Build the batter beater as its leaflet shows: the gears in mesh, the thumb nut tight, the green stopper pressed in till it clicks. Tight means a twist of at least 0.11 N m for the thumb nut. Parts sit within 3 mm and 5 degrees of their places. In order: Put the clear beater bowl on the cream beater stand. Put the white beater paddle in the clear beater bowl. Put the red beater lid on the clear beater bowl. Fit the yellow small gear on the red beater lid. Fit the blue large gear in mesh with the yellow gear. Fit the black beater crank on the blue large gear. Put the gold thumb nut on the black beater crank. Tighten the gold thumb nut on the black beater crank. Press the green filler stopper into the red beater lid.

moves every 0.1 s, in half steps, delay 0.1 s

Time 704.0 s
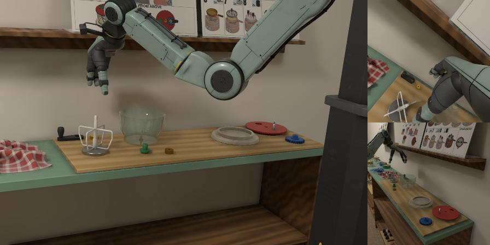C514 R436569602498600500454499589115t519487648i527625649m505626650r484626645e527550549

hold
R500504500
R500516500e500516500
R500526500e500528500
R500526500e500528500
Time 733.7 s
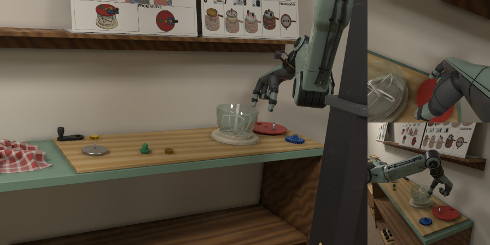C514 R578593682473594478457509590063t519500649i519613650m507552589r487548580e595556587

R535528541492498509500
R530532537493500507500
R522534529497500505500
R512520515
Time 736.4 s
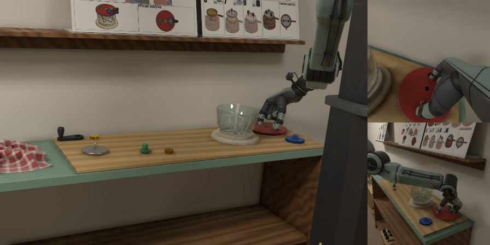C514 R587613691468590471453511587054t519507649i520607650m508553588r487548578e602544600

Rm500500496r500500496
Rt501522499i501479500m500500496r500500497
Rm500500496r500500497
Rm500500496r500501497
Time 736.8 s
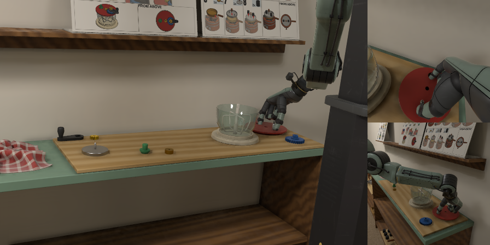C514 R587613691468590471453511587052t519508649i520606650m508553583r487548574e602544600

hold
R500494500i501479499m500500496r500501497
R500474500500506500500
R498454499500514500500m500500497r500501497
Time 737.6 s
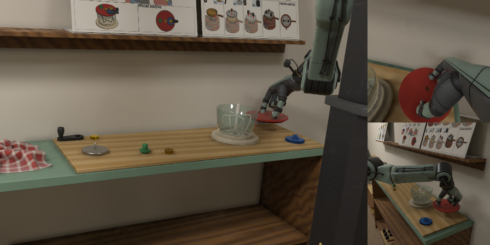C514 R586598690462590479473511596053t519508649i519606650m508554576r487551568e598553590

R489436483500538500500
R484436477500542500500
R479436474499546502500
R473444465499548502500
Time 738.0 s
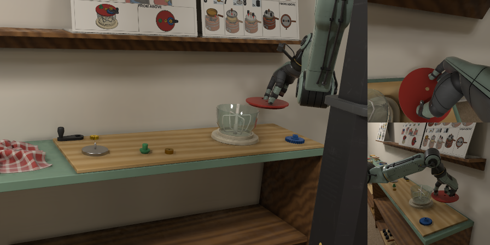C514 R583584686457590493505510599053t519508649i519606650m508554576r487551568e593561580

R465454459498550499500
R457468452498550499500
R451482448499548502500
R447496446499548502500
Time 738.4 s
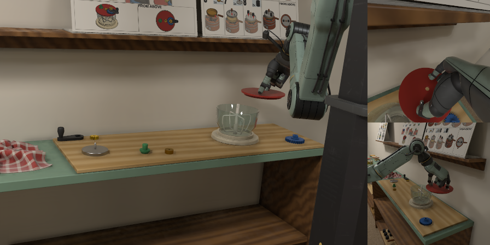C514 R575576676458590510542510590053t519508649i519606650m508554576r487551568e585567568

R446502447498548499500
R443506445498548499500
R439506444498548499500
R437504443498544499500
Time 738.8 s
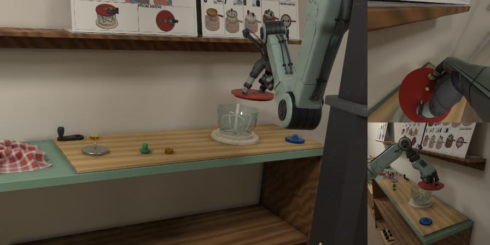C514 R565577666463590523569510572053t519508649i519606650m508554576r487551568e579570559

R437502443500540500500
R449508454499532502500
R463516468497520501500
R480516484498510499500
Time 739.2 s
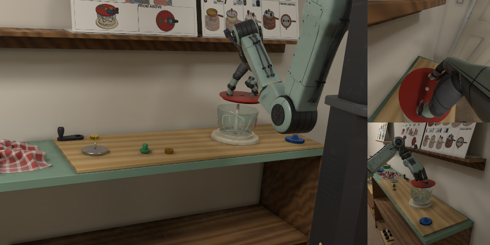C514 R553578654471590533587510548053t519508649i519606650m508554576r487551568e573571552

hold
hold
R500498500497498501500
hold
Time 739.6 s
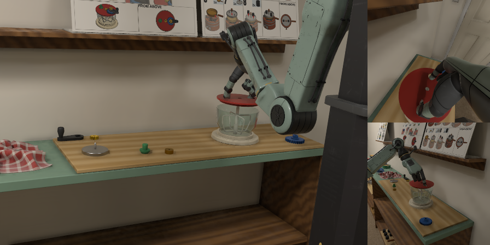C514 R552579654472590533588510547053t519508649i519606650m508554576r487551568e573571551

hold
R497510501501500498500t500521499i503480500
R496520499
R496522499503500499500
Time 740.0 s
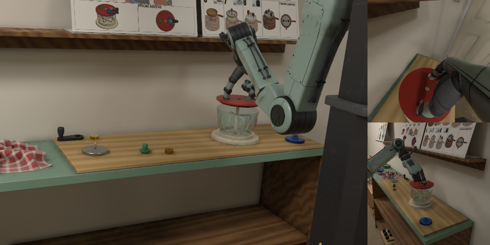C514 R551582654472590533588510547053t518508649i520606650m508554576r487551568e573572551

R498518499
R500516500
R500514500
hold
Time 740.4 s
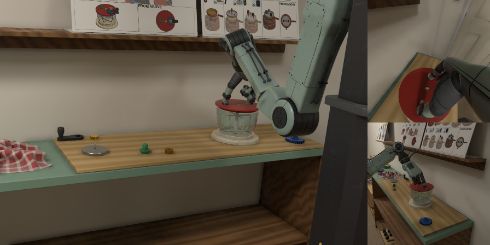C514 R551585654472590534588509547053t518508649i521606650m508554576r487551568e574572549

hold
hold
R500500500
R500502500t503521499i501479499
R501502498
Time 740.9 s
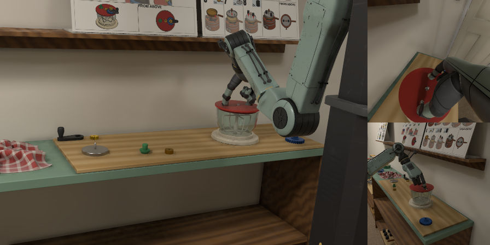C514 R551586654472590534588509547053t518508649i521606650m508554576r487551568e574572548

R501502498
R501502498
R501502498
R500502500
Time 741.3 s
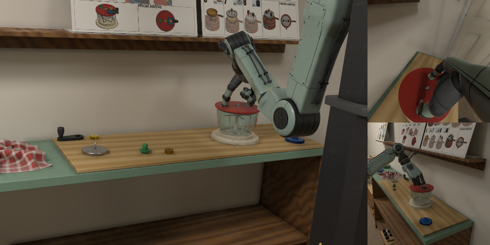C514 R551587654472590534588509547053t520508649i520606650m508554576r487551568e574572548

R500502500
R500502500
R500504500
hold
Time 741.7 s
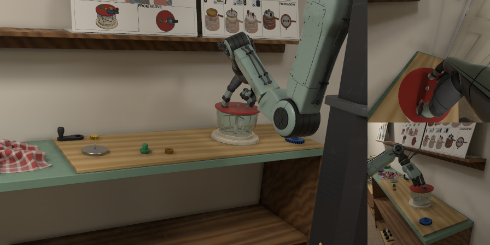C514 R551588654472590534588509547053t520508649i520606650m508554576r487551568e575572548

hold
Rt500516499i500485500
Rt500505500i500495500
Rt500499500i501500500
Ri501501500
hold
Rt500499500i500501500
Rt500497500i500503500
Rt500493500i500506500m500499504r500499503
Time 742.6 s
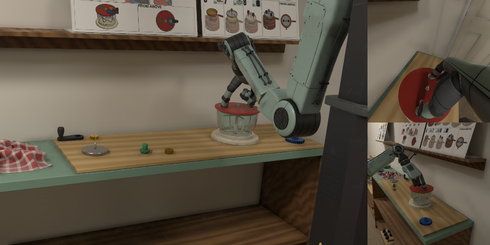C514 R551588654472590534588509547058t520505649i520609650m508554576r487551568e575572547

Rm500499507r500497507
Rt499497500i499501500m500500507r500497508
Rm500500507r500499507
Rm500500506r500500505
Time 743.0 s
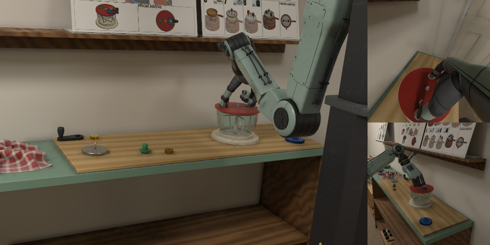C514 R551588654472590534588509547065t519499649i520613650m508553584r487548576e575572547

Rm500499505
hold
Rr500500501
R500496500
R500480500
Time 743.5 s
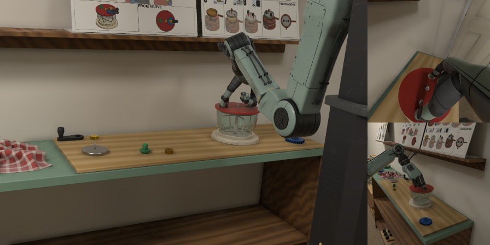C514 R551588654472590534588509547064t519499649i519613650m508552589r487548579e575572548

R497464501
R489462498500498500500
R474470495500496500500t500501500i500498500
R446484490501490498500t500505500i500495500
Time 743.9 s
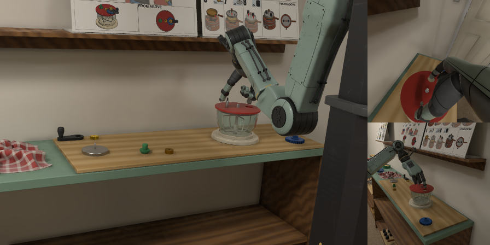C514 R550581654472590534587509548064t519499649i519613650m508552589r487548580e572572551

R420498487501484498500t500508500i500492500
R403512483502478497500t500510500i500490499
R395520480502474497500t500509496i500490493
R395524480504470498500t501510488i501490487
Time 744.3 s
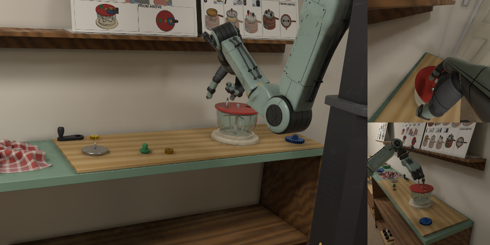C514 R531581651470590531580506559049t519509649i519602649m508552589r487548580e568571550

R395526480504468498500t502510484i502491484
R397526474504466498500i502492488
R397526470504466498500t501506491i501497494
R400528467502468497500t501506495i501497498
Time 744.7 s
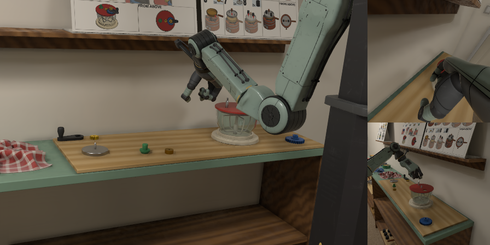C514 R511586646466590527566503575031t521520633i522589632m508552589r487548580e565571549

R402530466503468499500i500497500
R407534467503470499500
R409540468503472499500t500501500
R402540473503476499500
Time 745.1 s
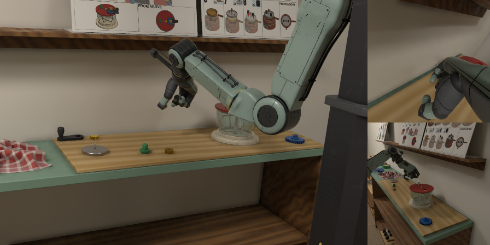C514 R486594638463591520545499589024t522526628i522585631m508552589r487548580e560570547

R397540477503480499500t500503500i501496499m500500499r500500499
R394536479t501500500i500499500m500501500r500500501
R394536479t500501500i500501500m500500501r500500501
R395534480m500500501
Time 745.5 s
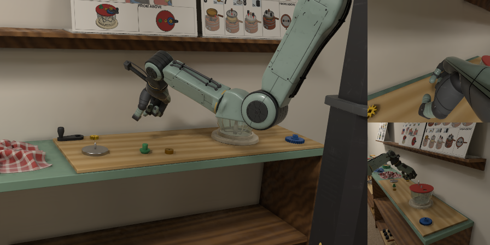C514 R466602633462591517535497594021t522528629i523583630m508552589r487548579e552567549

R399534483
R410532488t500499500r500500499
R417530490t500499500
R430526494
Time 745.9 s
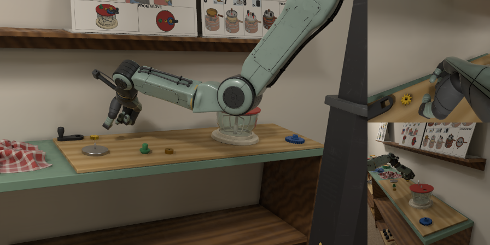C514 R442610629462591517535497594022t522528629i522585630m508552590r487548580e531557553

R446524495
R465518495
R486510500
R499502502
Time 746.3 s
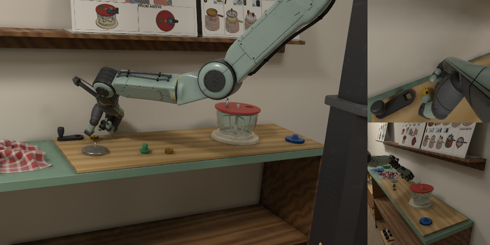C514 R431615627461591517535497594022t522527629i522585630m508552590r487548579e523550555

hold
hold
R500508500
R499518497
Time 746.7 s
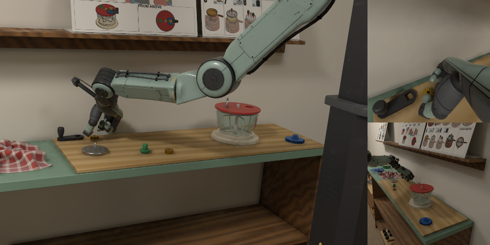C514 R431615628461591517535497594022t522527629i522585630m508552590r487548579e523551555

R499520497
R500518500
R500510500
hold
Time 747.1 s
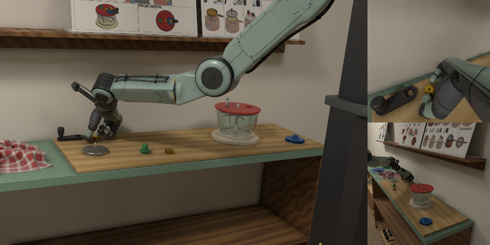C514 R431619627461591517535497594022t522527629i522585630m508552590r487548579e522550555

hold
Rt500503500i500497500
Rt500505500i501495500
Ri501495500
Ri501495500
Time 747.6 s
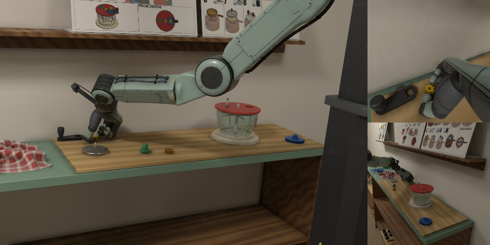C514 R431619627461591517535497594018t522530629i523582630m508552590r487548579e522550555

Rt500502500i500495500
Ri500495500
Rt500503500i500495500
Rt500499500i500499500
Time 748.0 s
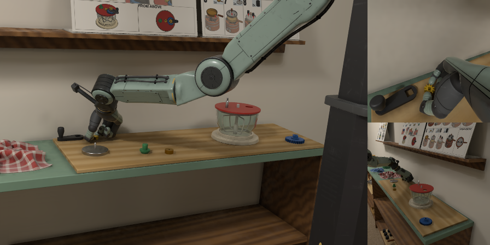C514 R431619627461591517535497594012t522533629i523576631m508552590r487548579e522550555

Rt500501499i500498499m500500499r500500499
Rt501504498i501496498m500499496r500500496
Rt501505498i501495498
Rm500500496r500500496
Rt500506498i501493497m500500496r500500497
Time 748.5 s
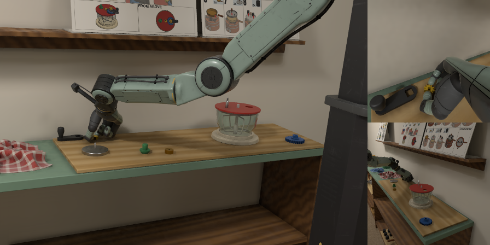C514 R431619627461591517535497594010t523534629i524575631m508551586r487548576e522550555

Rm500500496r500500497
Rm500500496r500501497
Rt500503498i501495498m500500496r500501497
Rt500502499i501496499m500501497r500501497
